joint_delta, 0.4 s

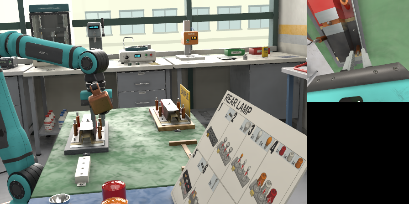R joints 15 -22 122 0 79 58, 420 -95 82, 1 0 -100, 96 29 1, 22. Camera 869 -1365 442, -18 96 -21, 98 18 -4

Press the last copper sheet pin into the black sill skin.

R501501475500525499500
